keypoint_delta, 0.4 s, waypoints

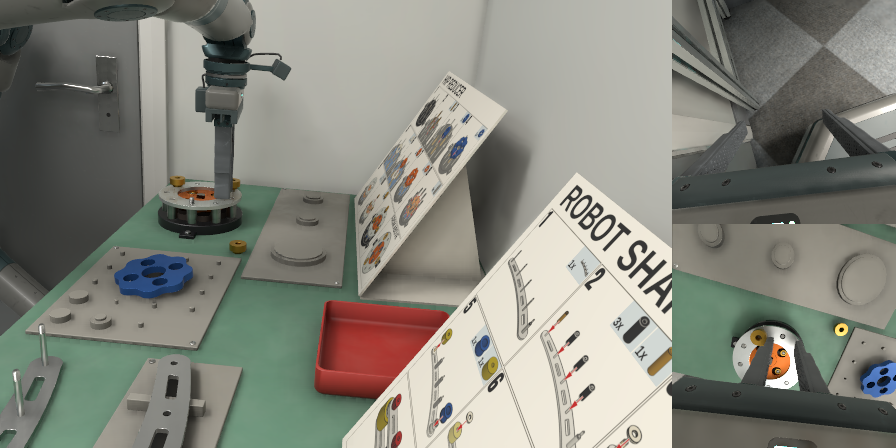R -160 300 946, -1 100 0, 8 0 -100, 35. L -390 920 1062, 44 89 -12, -25 -1 -97, 128. Camera 1218, 3 35 94, 100 -8 0

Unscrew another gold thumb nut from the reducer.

R532500522502501505502501496 L501500500
